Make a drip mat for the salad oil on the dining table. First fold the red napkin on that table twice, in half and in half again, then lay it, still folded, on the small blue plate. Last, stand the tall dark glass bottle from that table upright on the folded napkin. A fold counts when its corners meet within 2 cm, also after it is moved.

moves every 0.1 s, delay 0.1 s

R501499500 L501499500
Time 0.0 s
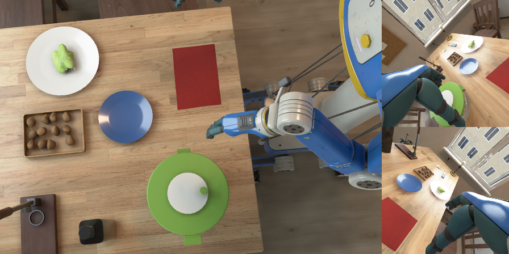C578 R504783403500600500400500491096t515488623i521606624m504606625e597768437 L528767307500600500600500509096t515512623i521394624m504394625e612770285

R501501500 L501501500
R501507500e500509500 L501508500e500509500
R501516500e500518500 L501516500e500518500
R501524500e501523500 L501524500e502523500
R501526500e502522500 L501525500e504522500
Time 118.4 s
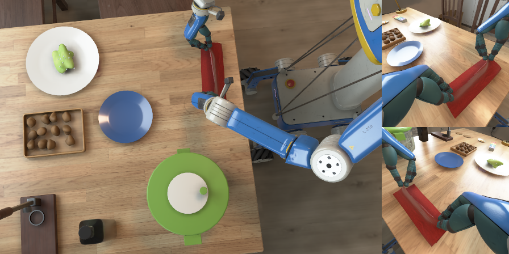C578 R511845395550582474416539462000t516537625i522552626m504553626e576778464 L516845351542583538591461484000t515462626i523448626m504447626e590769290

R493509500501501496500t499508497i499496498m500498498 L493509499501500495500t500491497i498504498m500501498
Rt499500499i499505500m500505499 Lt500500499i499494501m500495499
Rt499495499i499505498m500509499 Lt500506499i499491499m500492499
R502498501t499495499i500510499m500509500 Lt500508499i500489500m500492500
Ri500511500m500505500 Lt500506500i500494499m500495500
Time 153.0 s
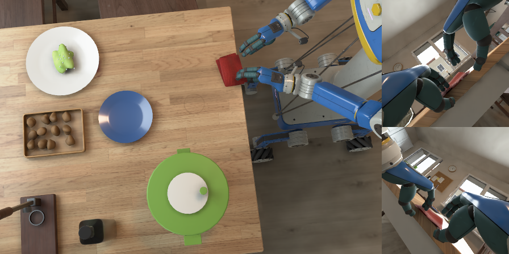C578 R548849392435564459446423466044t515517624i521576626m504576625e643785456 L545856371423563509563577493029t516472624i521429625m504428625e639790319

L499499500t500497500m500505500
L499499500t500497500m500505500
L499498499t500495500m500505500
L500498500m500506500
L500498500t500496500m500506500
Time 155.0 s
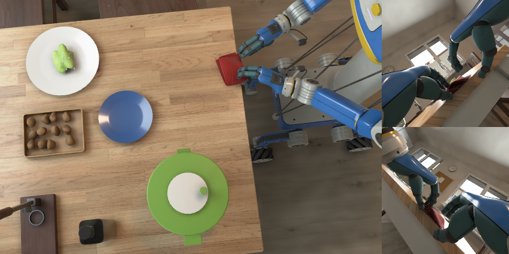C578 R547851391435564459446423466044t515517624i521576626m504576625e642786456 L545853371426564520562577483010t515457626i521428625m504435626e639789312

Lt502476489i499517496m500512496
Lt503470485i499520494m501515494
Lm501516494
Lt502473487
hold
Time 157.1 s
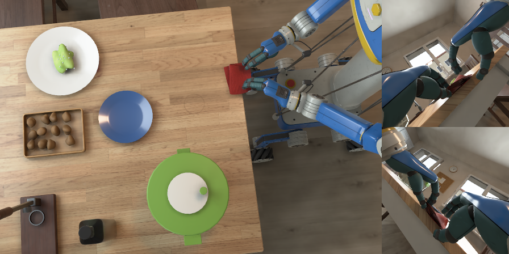C578 R550851381435564459446423466044t515517624i521576626m504576625e643786448 L550853362426564523561577481003t515452624i521433625m504434627e640785302

R497495491
R496491491e499500500
R495487493e500500504
R494490497499500499500 L500502499499498499500
R492495498 L500502499499497499500
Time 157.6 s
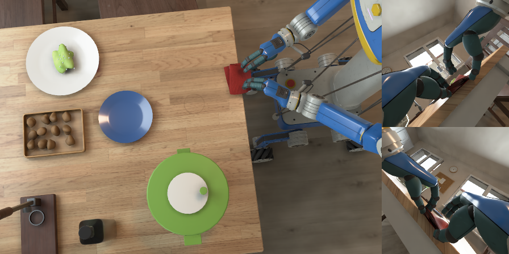C578 R549848378435564460446423465044t515517624i521576626m504576625e643787448 L550853362426564523561577481003t515452624i521433625m504434627e640785302

R490499498500500500500 L499502499500495498500
R489500498 L498503499500494498500
R490500499 L498503500500495499500
R493500499 L499503499500496499500
R496500500
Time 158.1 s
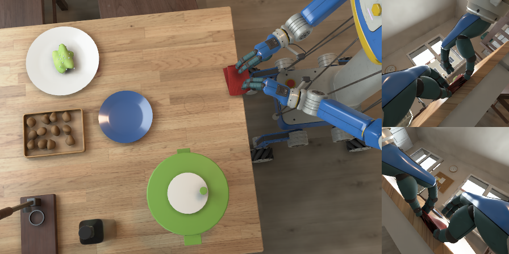C578 R544847377435564459445423466044t515517624i521576626m504576625e640788447 L549853362425564518562577485003t515452624i521434625m504434627e642786305

hold
R505501502 L500502499499499499500
R511503504
R513505505
R510507505
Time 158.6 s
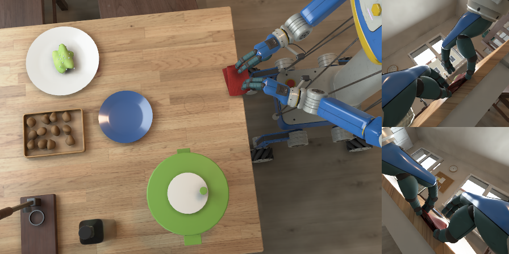C578 R545848377435564459445423466044t515517624i521576626m504576625e640788448 L549853362425564516562577486004t515452624i521434624m504434627e643787306

R505510505
R503511505
R501507504
hold
hold
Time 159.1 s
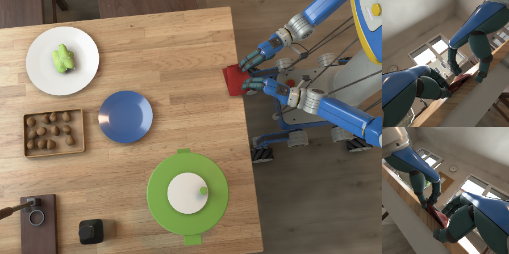C578 R548852380435564459446423466044t515517624i521576626m504576625e640788448 L549853362425564516562577486004t515452624i521434624m504434627e643787306

R500500500
hold
hold
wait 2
Re496500506
Re491501513
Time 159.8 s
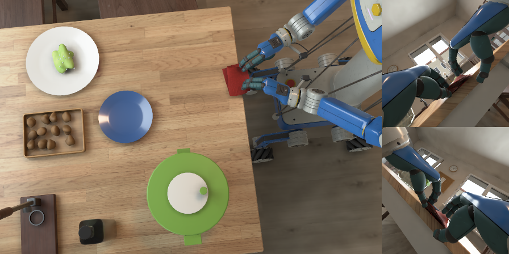C578 R548853380435564459445423466044t515517624i521576626m504576625e640788448 L549853362425564516562577486004t515452624i521434624m504434627e643787306

Re487501517
Re485501517
Re485501517
Re483501517
R500499499e482500516
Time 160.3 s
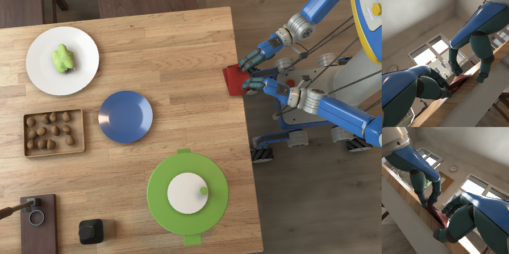C578 R548853380435564459445423466044t515517624i521576626m504576625e633788456 L549853362425564516562577486003t515452624i521434624m504434627e643787307

R500499498t500501500i500498499e483500513 L500502497
R501498493t501506500i500495499m500499500e490501504 L501502492500501499500
R502497488t500501500i500499500m501500500 L502502486500503499500
R502496486t500506500i500496500m500498500 L503502484500503498500
R502497487t500499500i500501500m500501500 L503502486500502498500
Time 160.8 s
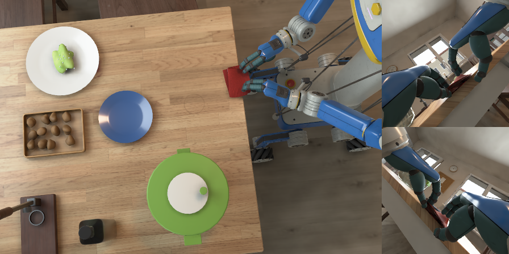C578 R548852378435564459445423466039t515520624i521573625m504576625e627789460 L549853360425564517562577485004t515452624i521434624m504434627e642786304

R501498490t500505500i500497500m500498500 L503502490500501499500
R500500494t500502500i500499500m500496500 L502502493500501499500
R497504496t500505500i500496500m500498500
R495507497t500503500m500495500
R493508497t500501500i500499500m500499500
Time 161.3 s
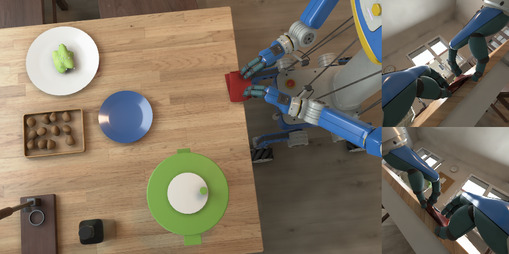C578 R548852373435564459445423466032t515524624i521570625m504572625e627789456 L550853356426564520562577483004t515452624i521434624m504434627e642784300

R493505497t500507498i500495499m500497499
R495502498t500503500i500497500m500495500
R496500499i500496500m500496500
R497499499t500501501i500497500m500496500
R498498499t500502500i500496500m500496500
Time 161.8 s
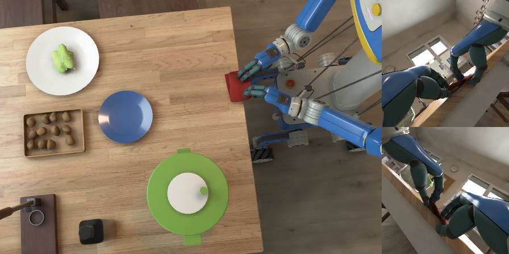C578 R546855372435564459446423466023t515529624i521566625m504567625e623790453 L550853356426564520562577483004t515453624i521434624m504434627e642784300

R498497499t500503500i500496500m500496500
R498497499t500503500i500496500m500496500
R498498499t500503500i500495500m500496500
R498498499t500503500i500495500m500496500
R498497499t500504500i500495500m500496500
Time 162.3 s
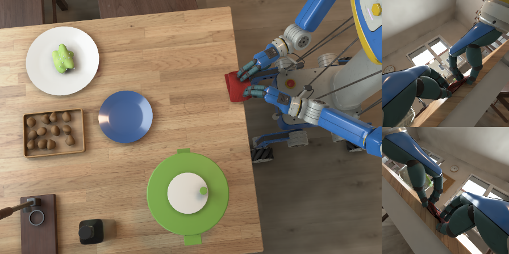C578 R545854371435564459445423466014t516532624i521561625m504562625e623790453 L550853356426564520562577483004t515453624i521434624m504434627e642784300

R498497499i500494500m500495500
Rt499505500i500494500m500495500
R500498500t499505500i500493499m500495500
Rt500506500i500495499m500494500
R500500500t500504499i500497499m500494499
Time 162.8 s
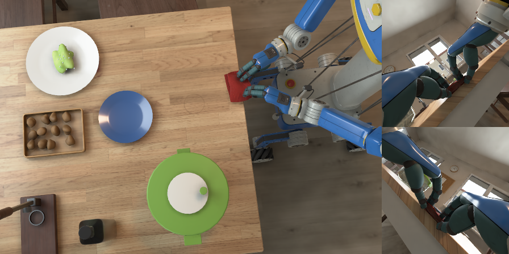C578 R544853371435564459445423466008t515534625i521557627m504557626e624790454 L550853356426564520562577483004t515452624i521434624m504434627e642784300

Rt500503499m500493499
Rt500512496i499492497m500495497
Rt501523492i498485494m500492495
R499493501500499501500t503532487i498479491m501489494 L500494499500499500500
R497481502500498504500t504532486i498478490m501488494 L498482500499498503500
R494474503500497505500t504530486 L496476502499497504500
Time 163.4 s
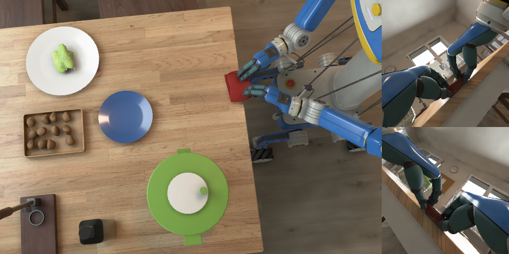C578 R544851371435564459446423466002t515538625i520555626m504555626e624790454 L550852356425564520561577484003t515452624i521434624m504435627e643784299

R491473504499497504500i499478490 L493474504499495504500i500516495
R487477506499496503500 L490478507500494503500
R484481509500494502500 L487482509500494501500
R479485512500493501500 L483485513500493500500e501507519
R473486515499492500500 L478487517499492500500
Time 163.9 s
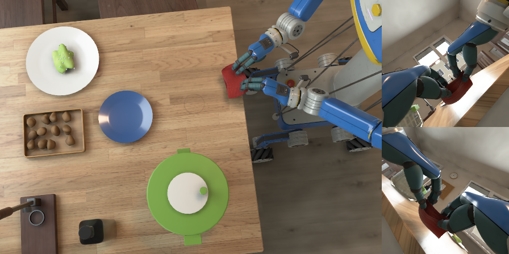C578 R539840373434559454454420463001t516539624i523555626m504555627e622789462 L545841358421560513559580488001t515451624i521434625m504437627e647785303

R468488518499490500500 L473489521499490500500
R464490521500489500500 L470490525500489500500
R460493524500488500500 L467492529500488500500
R456495526500487500500 L463494531499487500500t503473487
R466496521500490500500 L472497524499490500500
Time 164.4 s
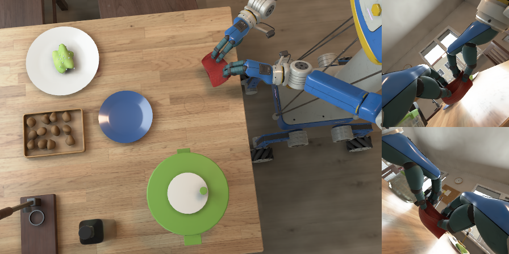C578 R519834383445559441462419455001t516539624i523555626m504555627e599782476 L529836369420560497560580499001t515451624i521434625m504437627e643790323

R482497511 L487498512500495500500
Li499517495
R504497497501500500500 Lm501514494
hold
L501499499
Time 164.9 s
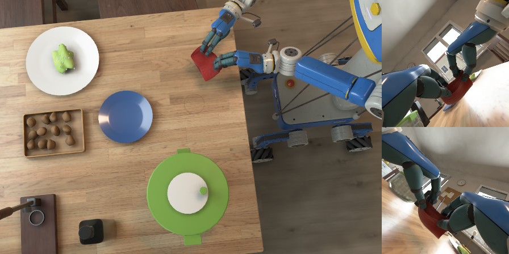C578 R512834387449559438465420452001t516539624i523555626m504555627e586776479 L523836374420560491560580503001t515451624i521433625m504437627e637791334

hold
hold
R501499500
L501498499
hold
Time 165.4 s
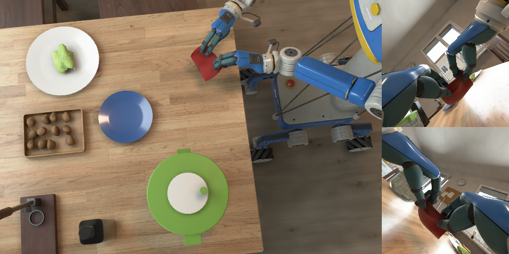C578 R512834387449560438465420452001t516539624i523555626m504555627e586776479 L523836374420560491560580503001t515451624i521433625m505437627e637791334

hold
Lt503473486
Le495500495
Le491500489
Le489501486
hold
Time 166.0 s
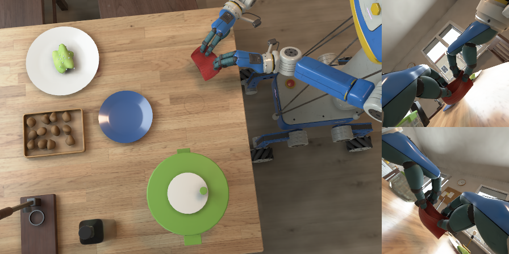C578 R512834387449560438465420452001t516539624i523555626m504555627e586776479 L523835374420560491560580503001t515451624i521434625m505437627e635791332

hold
R501498500
hold
hold
hold
B503502500
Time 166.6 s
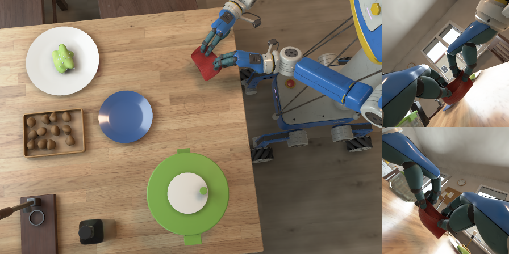C578 R512834387449560438465420452001t516539624i523555626m504555627e586776479 L523835374420560491560580503001t515451624i521434625m505437627e634791329

B510509500
B520517499
B530525499
B539532499
B544537499
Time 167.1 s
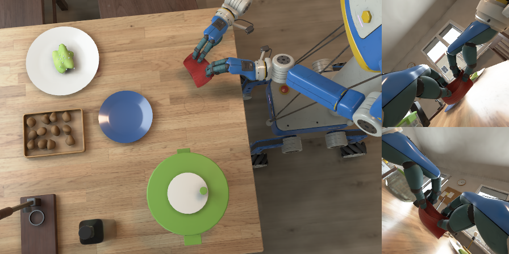C578 R504834378449559438465419452001t516539624i523555626m504555627e579776471 L515835366420560491560580503001t515451624i521434625m505437627e627791322

B547540499
B548541499
B547539499
B544535499
B537530500
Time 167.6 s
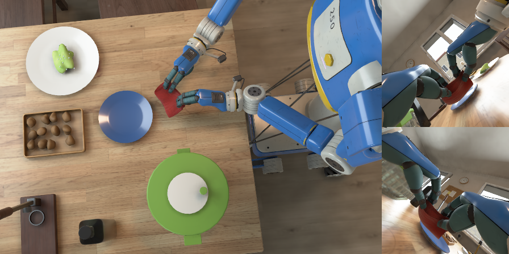C578 R483834355449560438465420452001t516539624i523555626m504555627e557776448 L494836342420560492560580503001t515451624i521434625m505437627e605791298

B529524500
B519516500
B508507500
hold
hold
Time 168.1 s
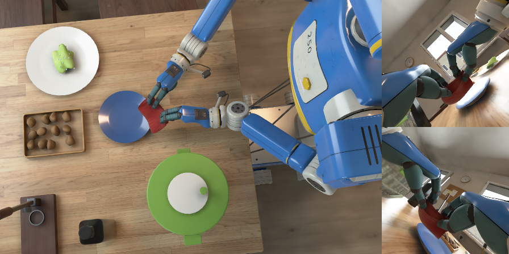C578 R471834342449560439464420452001t516539624i523555626m504555627e546776435 L481836329421560492560580503001t515451624i521434625m505437627e592791285

hold
hold
hold
hold
hold
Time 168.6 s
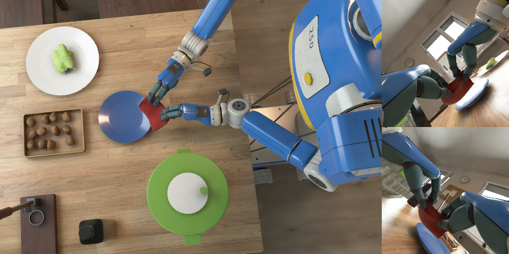C578 R471834344449560438464420452001t516539624i523555626m504555627e546776435 L482836331420560492560580503001t515451624i521434625m505437627e593791286

hold
hold
hold
hold
hold
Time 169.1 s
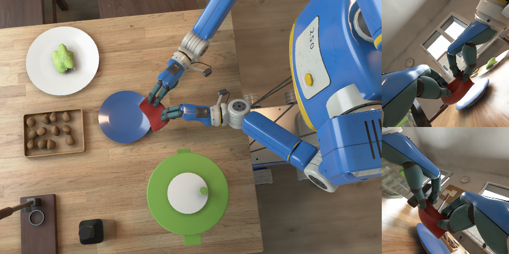C578 R472834343449560438465420452001t516539624i523555626m504555627e546776435 L482835331420560492560580503001t515451624i521434625m505437627e593791285

R477499498500499500500 L478499498500499501500
R454499496500498500500t502525490i497481492m501490495 L455499497500498501500t502478490i499514496m500513495
R444500495500498500500t501521491i497483493m501491495 L445499497t502481492i500512497m500512495
R451503496500498500500t501519493i497485494m500492496 L453502497500498499500t502484493i500510497m500511495
R462502497t501517494i498486495m500492496 L464501497500498500500t501485494i500509498m500510496
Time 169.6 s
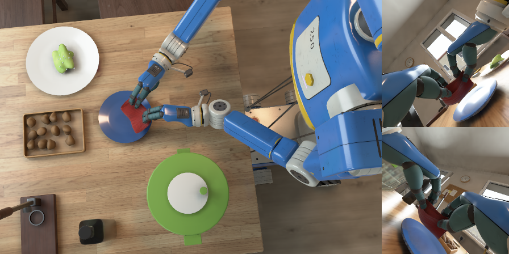C578 R454835342450559437466419452001t516539624i522555627m504555627e533774428 L465836329420559490559580504001t515452624i521434625m504438627e580791289

R473500498501499500500t501515494i498487495m500493496 L474500498t501486495i499508498
R482502498t501515495 L483500499t501487495m500509497e473494503
R488505499t501514495i499488495m501493497 L489503500t501487495i500507498e478494501
R496513500501500499500m501494497 L496512500501499499500e480494503
R501519501i499489496 L501519501501499498500t501488495e482494505
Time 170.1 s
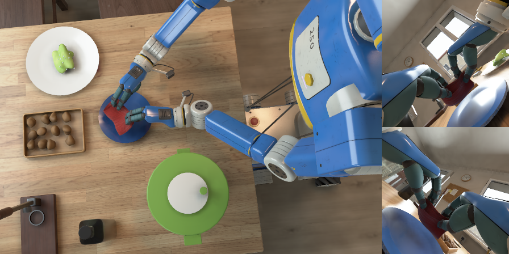C578 R442837341451559436467420451002t516538625i522555626m504555626e523771413 L453838328420559489559581505002t515453625i521434625m504438627e565788292

R506519501501500498500t501513496 L505518502501500498500e487496505
R508513502502500498500 L507513503502500498500t501488496i499506499e493498504
R509509504502500498500 L509509503502500497500e498499502
R510508504502500497500 L510507504501500497500e500499501
R508505503 L508505503501500498500i500506498e500499500
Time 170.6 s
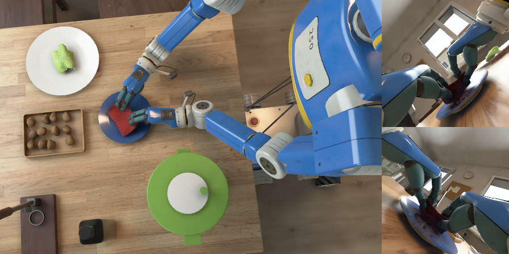C578 R444845342454562437464422449002t516538625i521555626m504554626e523773404 L455846330422562490562578507002t516454625i521434625m504439627e560786294

R506503503t501513496i499489496 L506504502e499500500
Rt500508497i500494497m500498498 Lt500494498i500505499m500506497e499500499
R502500500t500500499i500501499m500504499 L502499500500500499500t499508500i500503500m500502498
Rt500494499i500507499m500508499 Lt500512499m500499498
Rt500493500i500507499m500507500 L501499499t500513499
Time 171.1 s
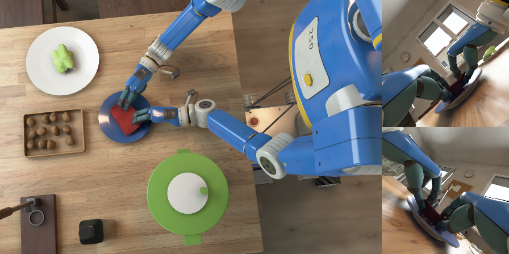C578 R447848343455564438463423448005t516537625i521557626m504557625e524774406 L458848331424564490564577508006t515459626i521436625m504439626e560786293

Rt500494500i500506499 Lt500511498m500498500
Rt500497500i500502500
Lt499509500
R502498500t499496500i500502500m500502500 L503500500t499511501i500498500m500498500
R506495502i500502500 L507497502t499512501e502500497
